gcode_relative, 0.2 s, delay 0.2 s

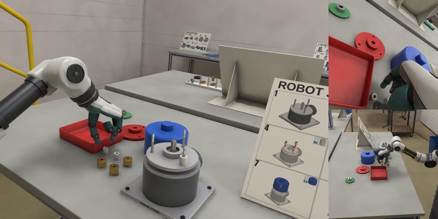R 537 -383 52, 0 0 -100, 97 -26 0, 16, tips 15 25 124, 15 69 126, 6 44 74, -10 40 66, -21 39 59. Base. Camera 79 -900 387, 77 54 -33, 60 -80 8

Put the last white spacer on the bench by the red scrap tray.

G91 G1 X-0.2 Y-6.7 Z31.2 A0.0 B0.0 C0.0 S15.6
